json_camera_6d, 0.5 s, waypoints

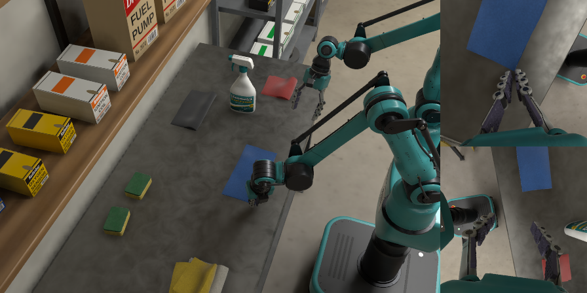R 315 -132 1767, -21 82 54, -73 -50 46, 81. L 122 193 1651, -4 45 89, 97 -20 14, 8. Camera 1399, -2 -66 -75
{"right": {"position": [0.315, -0.132, 1.767], "rotation": [-0.645, 0.297, -0.704, -0.735, -0.496, 0.463], "gripper": 0.081}, "left": {"position": [0.122, 0.193, 1.651], "rotation": [-0.241, -0.871, 0.429, 0.970, -0.198, 0.143], "gripper": 0.008}}

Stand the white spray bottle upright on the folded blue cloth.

{"right": {"position": [0.315, -0.132, 1.767], "rotation": [-0.645, 0.297, -0.705, -0.735, -0.496, 0.463], "gripper": 0.081}, "left": {"position": [0.114, 0.156, 1.608], "rotation": [-0.240, -0.868, 0.435, 0.970, -0.194, 0.147], "gripper": 0.039}}
